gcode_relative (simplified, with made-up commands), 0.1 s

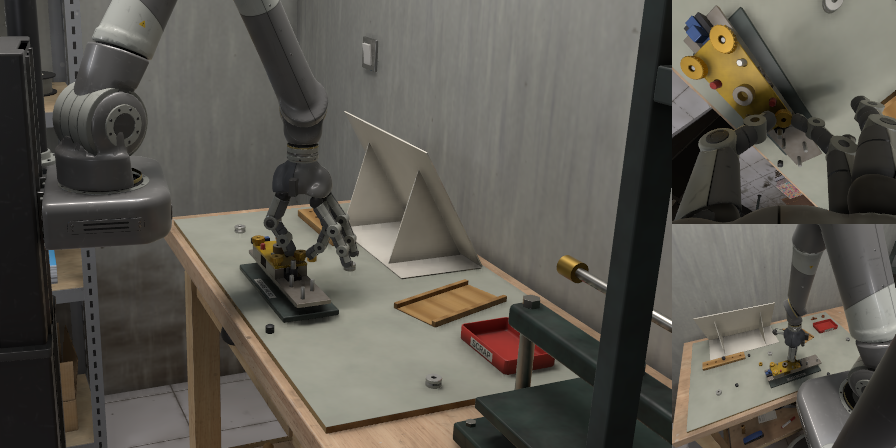R 422 99 108, 0 0 -100, 87 -49 0, 19, tips 0 -23 175, 30 96 176, 0 20 178, -30 98 175. Base. Camera 55 -1498 707, 25 91 -32, 97 -25 3

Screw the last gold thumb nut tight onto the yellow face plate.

G91 G1 X0.3 Y0.2 Z0.1 A0.0 B0.0 C-2.8 S4.2
M100 (ring) 0.0 -1.0 0.0
